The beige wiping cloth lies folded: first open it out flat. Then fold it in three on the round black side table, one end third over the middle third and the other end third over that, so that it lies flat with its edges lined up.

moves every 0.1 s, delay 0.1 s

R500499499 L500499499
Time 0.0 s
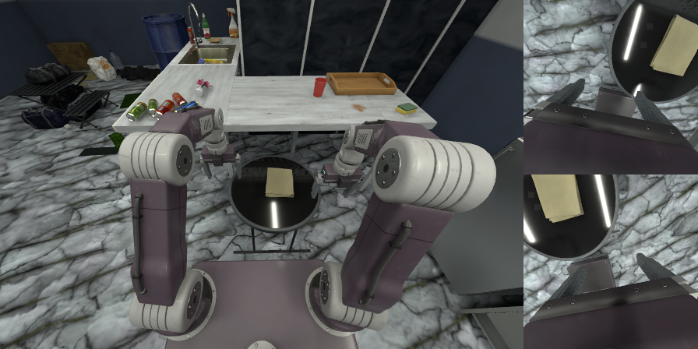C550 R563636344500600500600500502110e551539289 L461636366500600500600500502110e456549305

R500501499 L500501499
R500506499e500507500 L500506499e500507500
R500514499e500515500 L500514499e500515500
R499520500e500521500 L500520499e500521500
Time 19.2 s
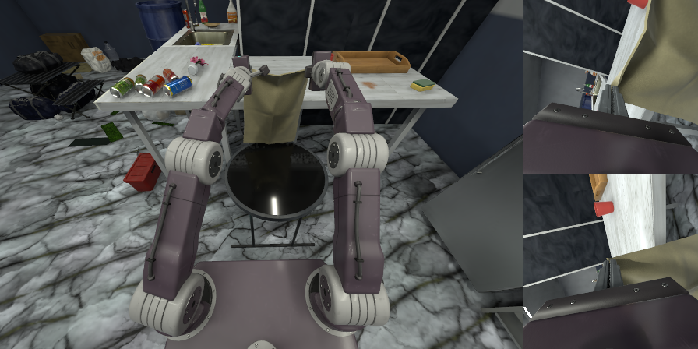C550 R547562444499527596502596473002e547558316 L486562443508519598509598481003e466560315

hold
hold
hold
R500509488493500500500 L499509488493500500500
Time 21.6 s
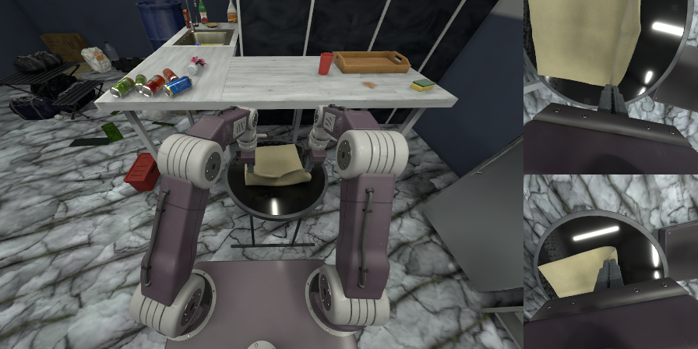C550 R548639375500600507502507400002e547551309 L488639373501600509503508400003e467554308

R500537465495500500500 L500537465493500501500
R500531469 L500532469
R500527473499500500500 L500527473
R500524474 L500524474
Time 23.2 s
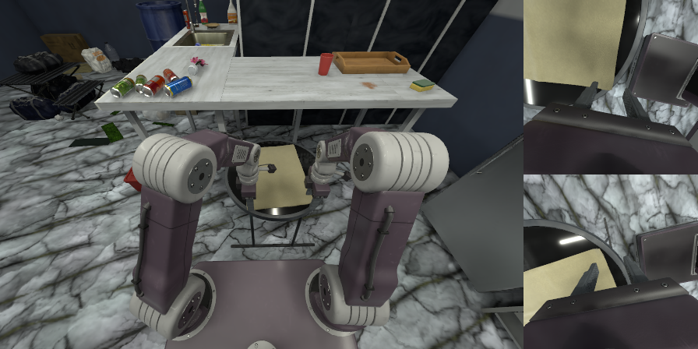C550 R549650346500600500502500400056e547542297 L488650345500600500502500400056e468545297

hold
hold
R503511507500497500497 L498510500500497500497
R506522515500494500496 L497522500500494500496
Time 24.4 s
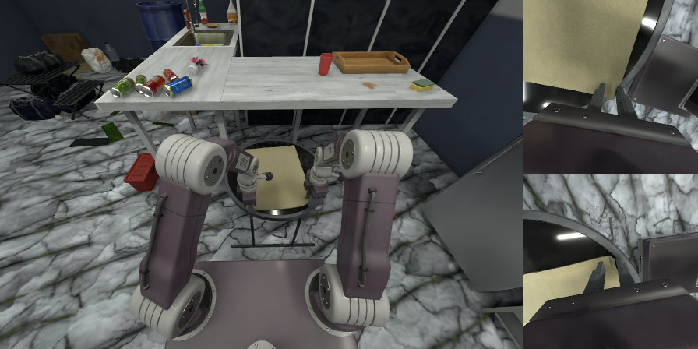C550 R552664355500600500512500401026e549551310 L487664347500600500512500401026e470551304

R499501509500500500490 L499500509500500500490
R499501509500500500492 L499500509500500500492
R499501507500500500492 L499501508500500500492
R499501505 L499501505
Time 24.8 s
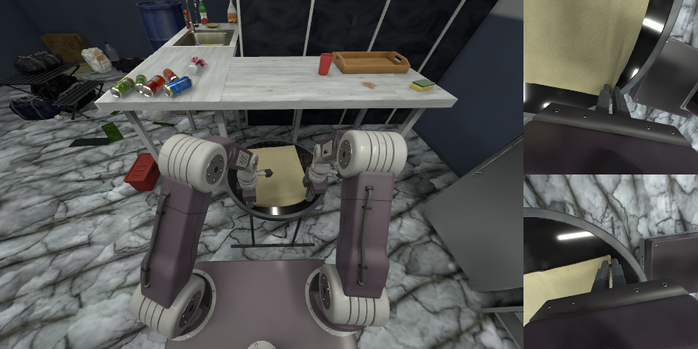C550 R552664358500600500512500401008e549552312 L487664350500600500512500401008e470552306

L499500503
R499499501 L499498501
R500489497 L500488497
R500480495 L500479494
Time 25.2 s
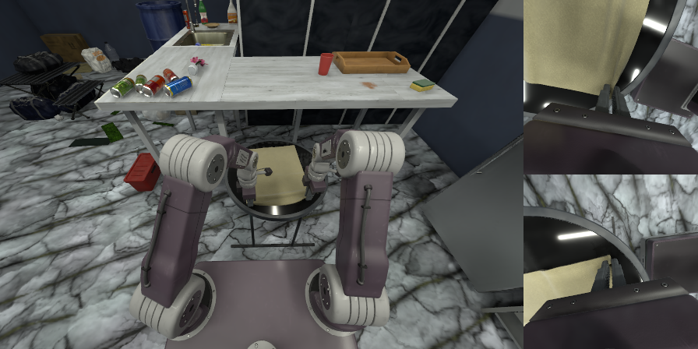C550 R551663359500600500512500401008e549553312 L487663351500600500512500401008e470553307

R500482495 L500482495
R500491497 L500492497
hold
hold
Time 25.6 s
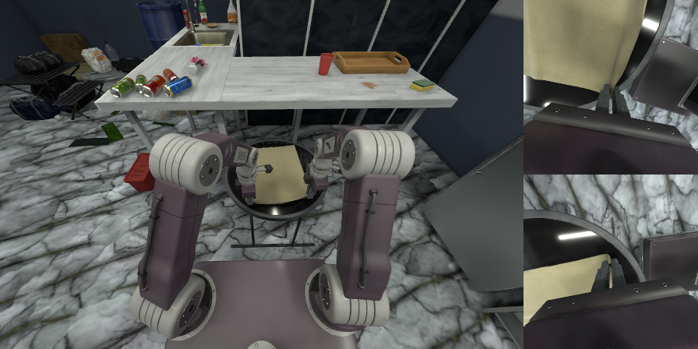C550 R551658358500600500512500401008e548550308 L487658350500600500512500401008e468550303

hold
R502499481 L502499482
R504499463 L504499464
R505498453 L505498454
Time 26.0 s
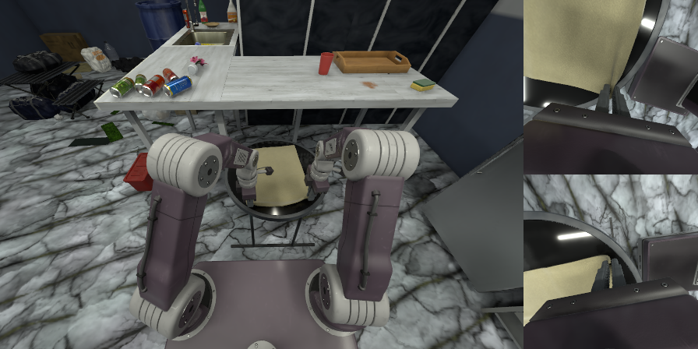C550 R552658355500600500512500401008e549549306 L487658347500600500512500401008e469549301

R504498454 L504498454
R505498454 L504498455
R505495458 L504495459
R502484474 L503484476
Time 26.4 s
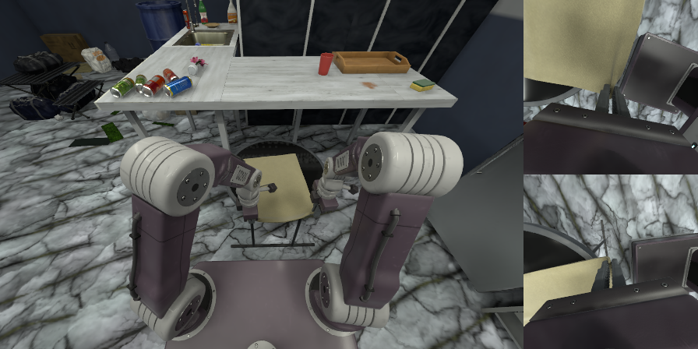C550 R554657334500600501512501401008e549541295 L489657327500600501512501401008e468542290

R500473495 L500473496
R498469516 L498469516
R496471529 L496472529
R495478537 L496479538
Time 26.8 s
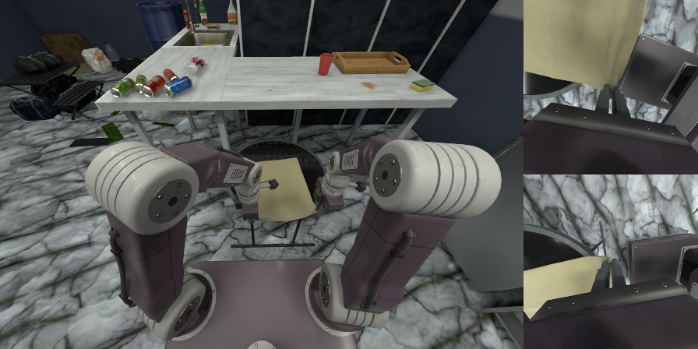C550 R554647335500600501512501401008e549538286 L490647327500600501512501401008e465539284

R495486542 L495487543
R495496544 L495496545
R495505544 L494504544
R495514541 L495514542
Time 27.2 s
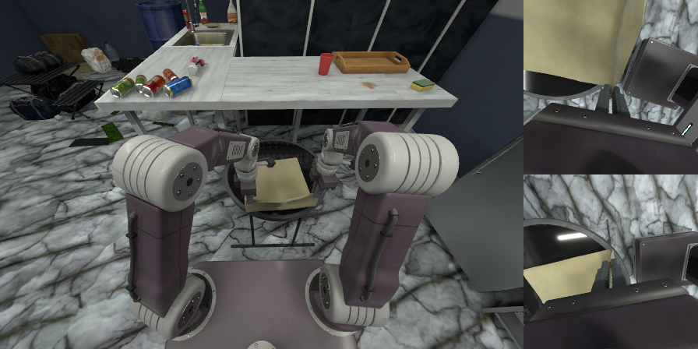C550 R552643351500600499512499401008e548541295 L488643344500600499512499401008e465542292

R496521537 L495522538
R497524528 L496525529
R497524520 L497524521
R497523515 L498523515
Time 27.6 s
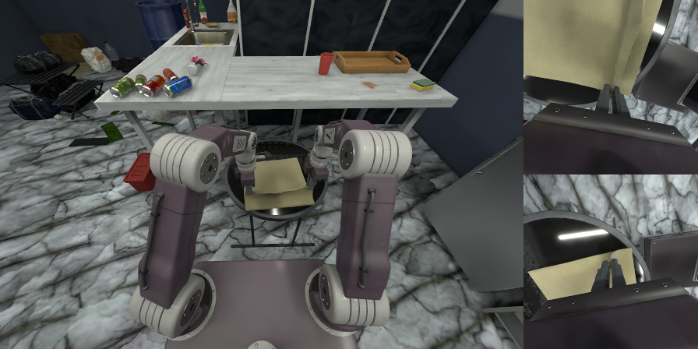C550 R551651364500600499512499401008e548550309 L486651358500600499512499401008e467551305

R498522513501500500504 L498522513
R498517515 L498517515
R498510517501500500540 L498511517501500500539
R497504517 L498504517
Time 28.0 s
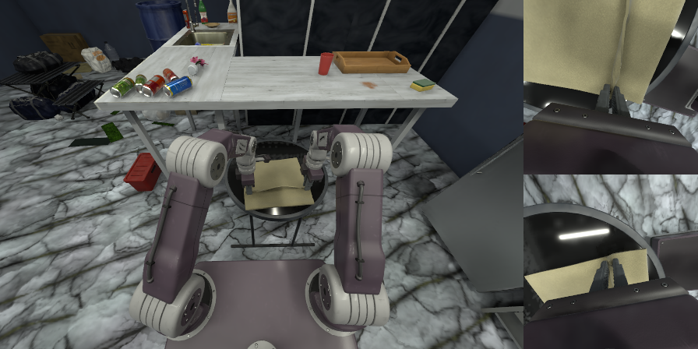C550 R550660371500600499512499401027e548557316 L485660364500600499512499401008e468557312

R498499517501500500526 L498499517501500500540
R498495516 L498495516501500500540
R498491515 L498491514500500500520
R498477511 L498477511
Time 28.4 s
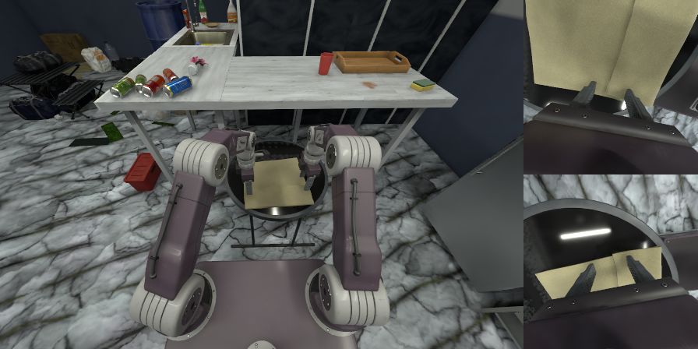C550 R549659378500600500512499401068e547562320 L484659371500600500512500401068e468562316

R499465508 L499466508
R500472503 L499472503
R500489500
L500499500
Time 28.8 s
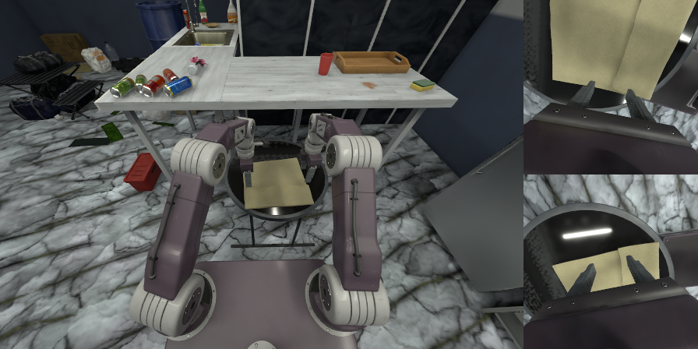C550 R549649381500600500512500401068e547562320 L484649374500600500512500401068e468562316

hold
hold
R499509490500502500489 L502509494500502500489
R499520481500504500482 L503520490500504500482
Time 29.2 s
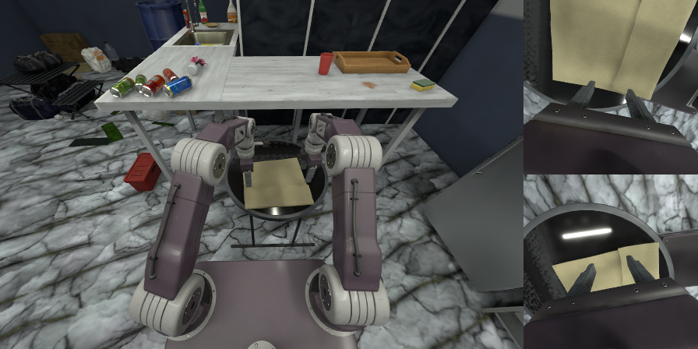C550 R549650380500600500512500401068e547562320 L484650374500600500511500401068e468562316

R499526479500504500500 L504527489500504500500
R499526482500504500500 L503526491501503500500
R499520489 L502520494
R499512495500501500489 L501512497500501500489
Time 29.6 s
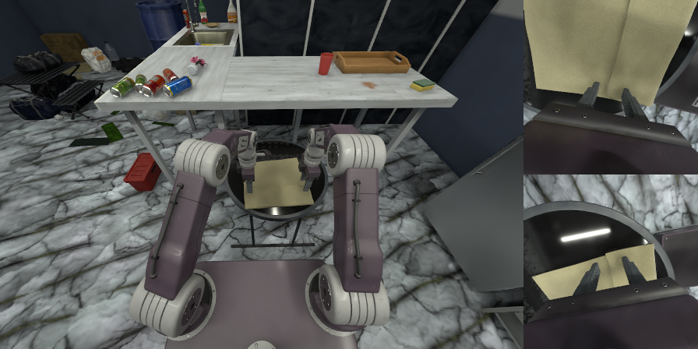C550 R548660373500600500506500400050e547559318 L486660370500600500506500400050e469563316

R500504497 L500505497
R500501495500500500483 L500501495500500500483
R500499492 L500499492
R500499491500500500490 L500499491500500500490
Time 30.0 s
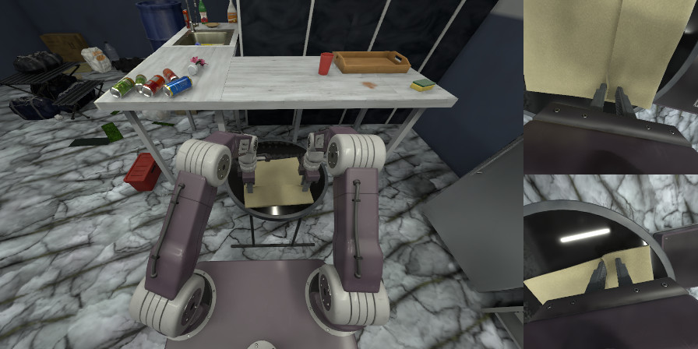C550 R549663371500600500505500400022e547560318 L486663369500600500506500400022e469563316

R500500490500500500490 L500499490500500499490
R500500491500500500494 L500499491500500499494
R500499493500500500494 L500499493500500500494
R500499494 L500500495
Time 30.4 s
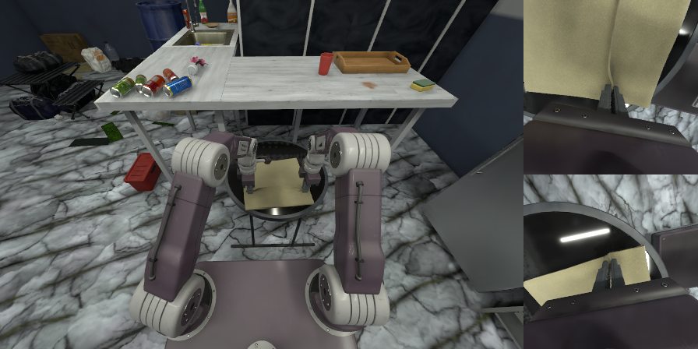C550 R549663368500600500505500400005e547557316 L486662365500600500506500400004e469560314

L500499497
R500496498 L500496497
R500484495500500500490 L500485495
R500474492 L500475493
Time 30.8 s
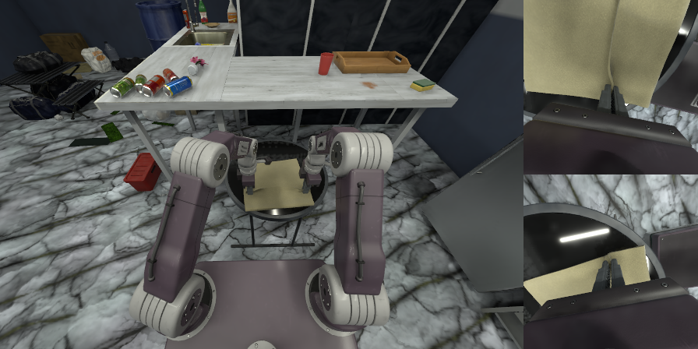C550 R549661366500600499505499400004e547556315 L486661364500600500506500400004e469559313

R500479494 L500479494
hold
hold
L499500500
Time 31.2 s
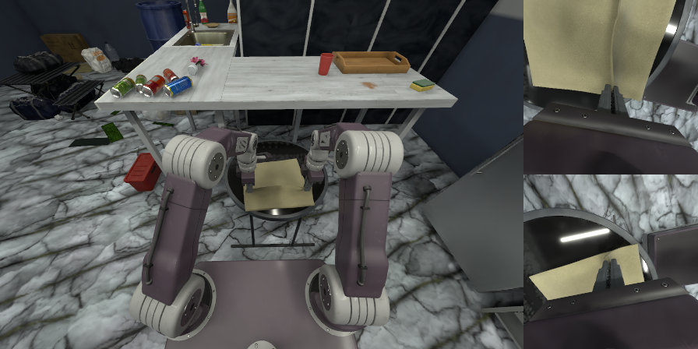C550 R549655365500600500505500400004e547552311 L486655363500600500506500400004e468555310

hold
hold
hold
R500499499
R500497499 L500498499
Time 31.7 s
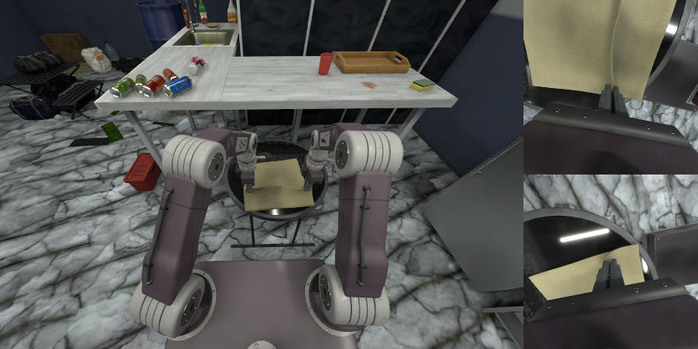C550 R549655365500600499505499400004e547553311 L486655362500600500506500400004e468556310

R499484499501499500500 L499489493500499500500
R498471500501498500500 L499480488500498500500
R496472506500496500500 L497481491500497500500
R494485513499495500500 L495490500500495500500
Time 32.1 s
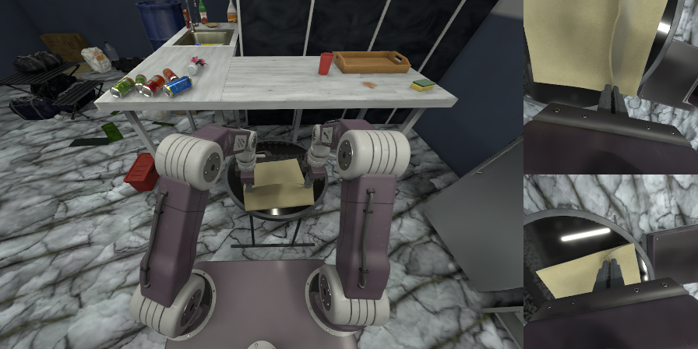C550 R548648365500600501507501400004e547550309 L486650360500600500508500400004e468553307

R494503522499495500500 L494503510500495500500
R495516526500496500500 L495513515500496500500
R496522522501497500500 L497517514
R497523515 L498518510500498500500
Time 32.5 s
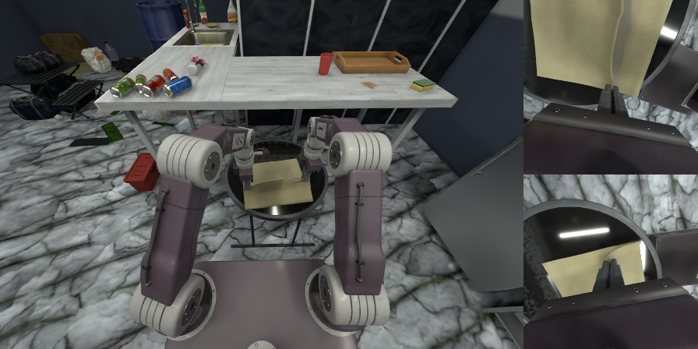C550 R546650374500600498514498401004e546556315 L484652364500600500514500401004e467554309

R498523509 L499518506
R499523506501499500500 L499517504
R500516503 L499511503
R500506501
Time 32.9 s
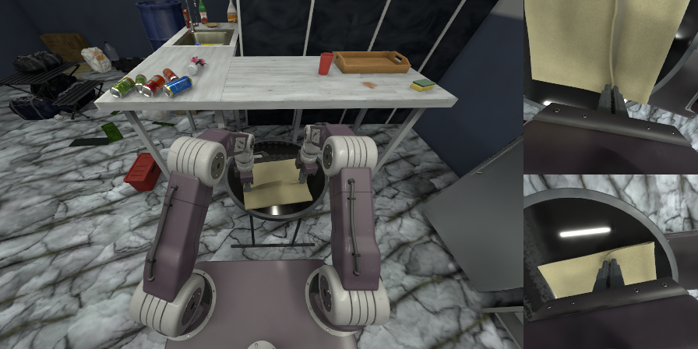C550 R546660378500600499515499401004e546562321 L483660366500600499515499401004e468559313

hold
L500499499
hold
R499499502500500500532 L500499502500499500533
R498499508 L499499508
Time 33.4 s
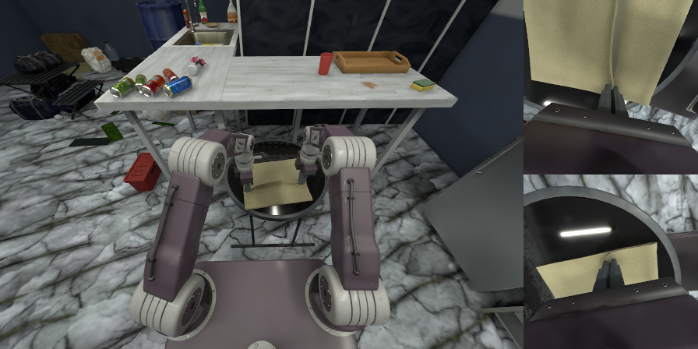C550 R546660378500600500515500401004e546563321 L483660367500600500515500401004e468560314

R498499513500499500540 L497499513500500500540
R498499514500499500540 L497499514500500500524
R498496513501500500525 L498496513501500500516
R498492512 L498492511
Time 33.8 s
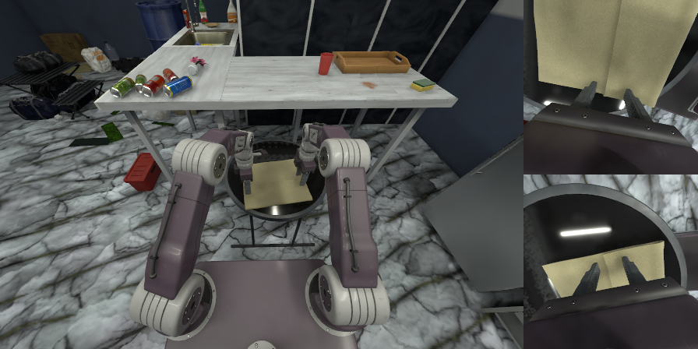C550 R545660382500600499516499401051e545567324 L483660371500600499516499401061e467563317

R498484510 L498484510
R498472508 L498472508
R498470505 L499470505
R499481502 L499482502
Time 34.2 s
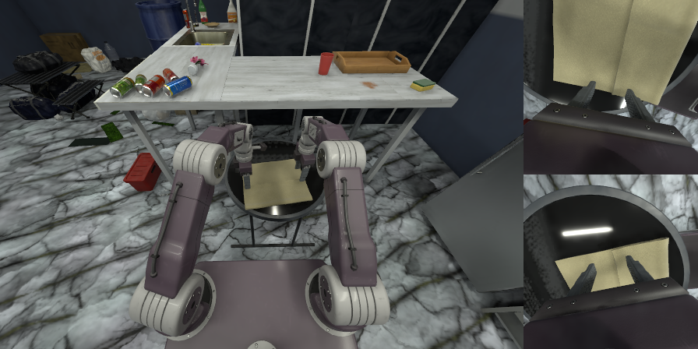C550 R544654387500600500515500401066e545569325 L482654376500600500516500401066e467564317

L500495500
hold
hold
R500500506503506503497 L498500505502496498500
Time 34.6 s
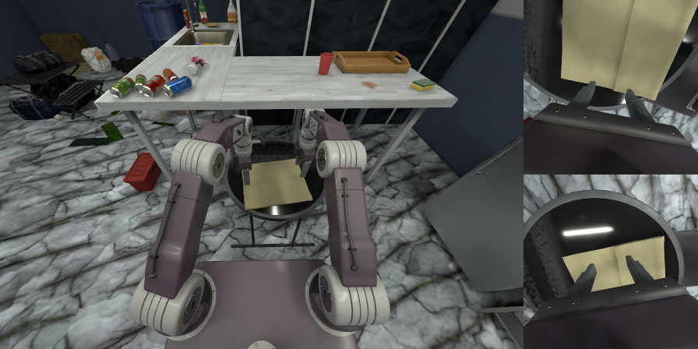C550 R544649388500600500515500401066e545569325 L482649376500600500516500401066e467563317

R500501512506511507500 L496501512503491497497
R501502516508514510500 L495502515504489496500
R501502516509514511500 L495502515505489496500
R501501515508514511500 L495502514505489495500
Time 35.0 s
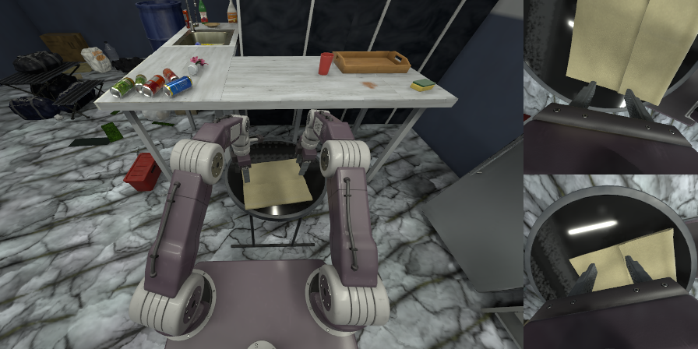C550 R544650392492599507502507400063e548569325 L481650381503600503525502403063e465564318

R500500515507514511496 L496502514504489495496
R500501516507514512500 L495502515504489495500
R500502516507514512500 L496502515504489495500
R501502515506513513500 L495502514504489495500
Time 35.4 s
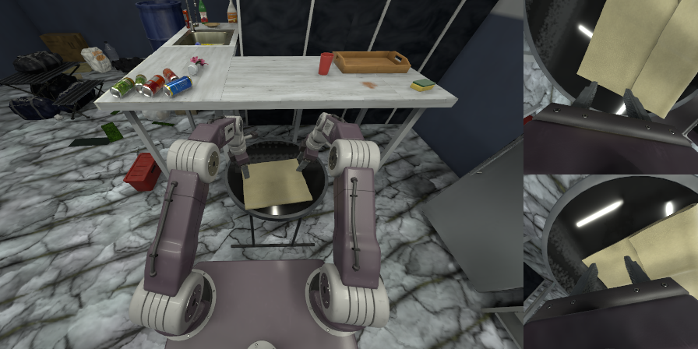C550 R544651399479596520480516403059e552568324 L479651387509599510541506409059e462565319

R500501515505513513496 L496502514503490495497
R500501516505513513500 L495502514503490494500
R500501516505513514500 L495502515504489494500
R500501515504512515500 L495502514503489494500
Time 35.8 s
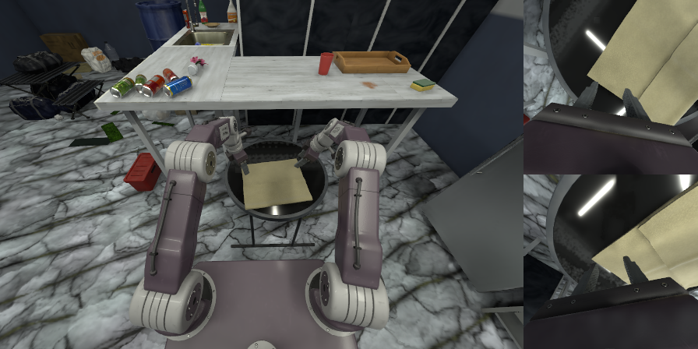C550 R544652405467589532459517410055e556570324 L477652393514598516554506416056e460567321

R501501515504512515497 L496502514503490494496
R500502515504512515500 L495502514503490494500
R500501515503511515500 L495501515503490494500
R500501516503510515500 L495501515502489493500
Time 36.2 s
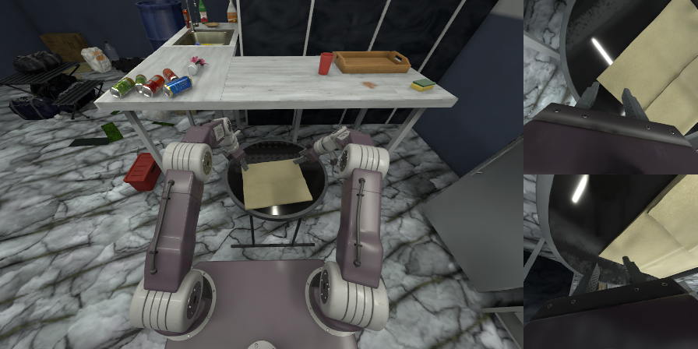C550 R544653411457580541443511418052e561574326 L475654398519596522566504425052e457569323

R501501515503510515500 L496502513502490493500
R501500509502506510500 L498501508502494496500
R501499503501502504497
hold
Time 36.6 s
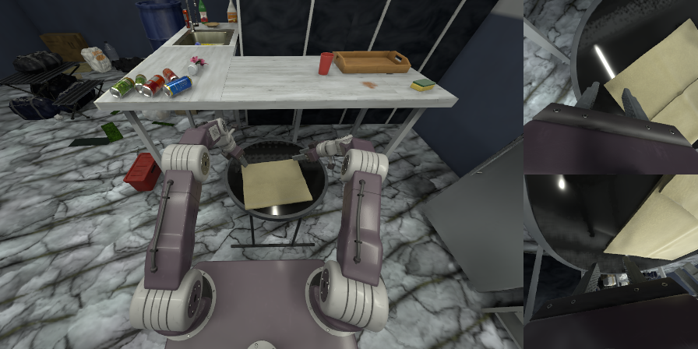C550 R545654418447568551431500428052e564580327 L474655404524593528576500435052e455572324

R499499499 L499499499
hold
hold
hold
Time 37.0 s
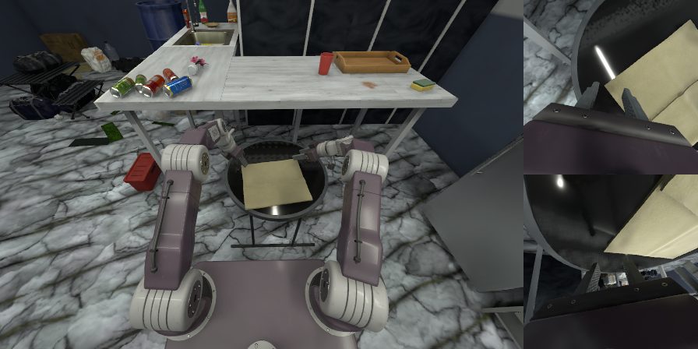C550 R545654418447568551430500428049e565580328 L473655405524593528576500435052e455572324

R499512505 L499512505
R498524509 L499524510
R498524508 L499524508
R499513503500501500491 L500513503500500500488
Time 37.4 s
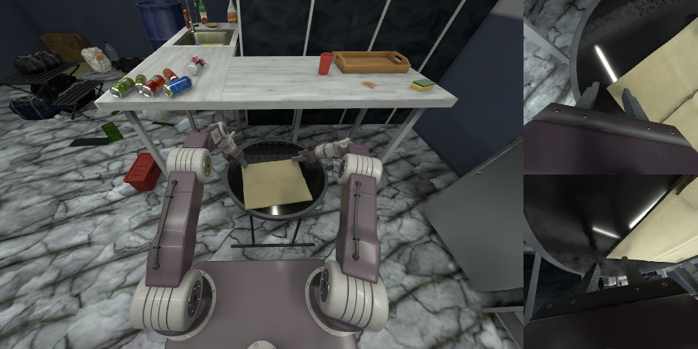C550 R544660420447568551431500428049e565586329 L473661407524593528576500435052e455577326

R498504498 L501504498
R497503495500500500473 L503501496501500500471
R495503494 L505501495
R495503493500500499490 L506501494500500500485
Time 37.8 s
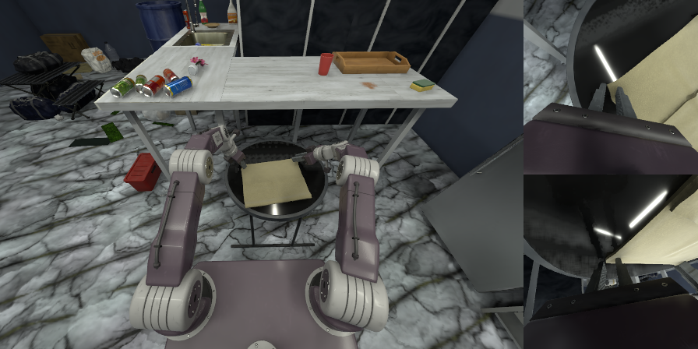C550 R543662420446567551430499428022e565588331 L474663407524593529576500435023e455579328

R493503492500500499490 L506501493
R494503492500500499494 L505501493500500500495
R494503493499500499494 L505501494
R496503495 L504500496
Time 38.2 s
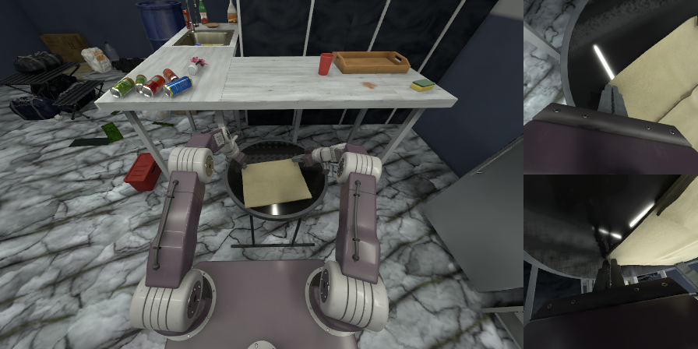C550 R541662418447567552430500429004e563584330 L477663405524593529576500435002e456576327

R497501497 L502499498
R498497497 L501495499
R499485497 L500483498
R499473497 L500472497
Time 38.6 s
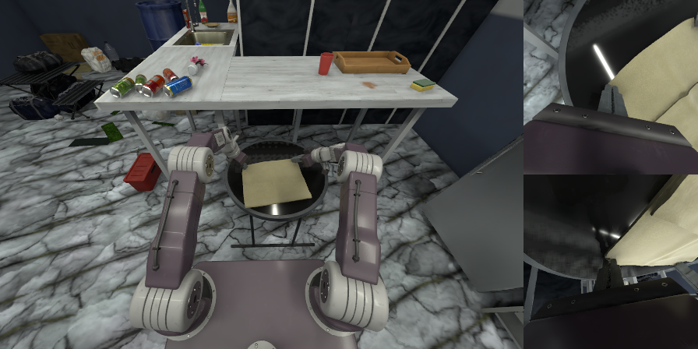C550 R540661417447568551430500429004e563582329 L477662404524593528576500435002e457575325

R500476497 L500477497
hold
L500499500
hold
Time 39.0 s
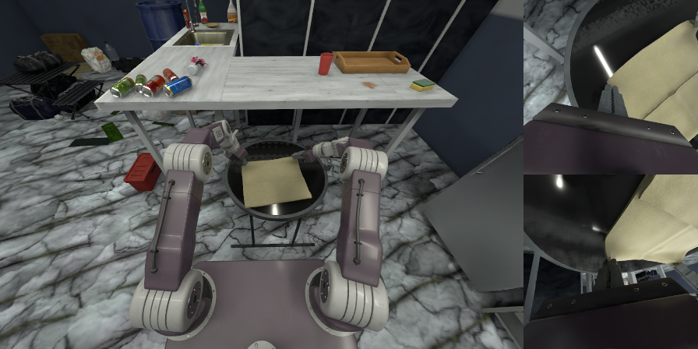C550 R540654416447568551430500429004e562577327 L478655403524593529576500435002e457571323

hold
R500493494502492498500 L501493494500505497500
R501488488503485496500 L501487488500511495500
R502486484504482495500 L501484484500514493500
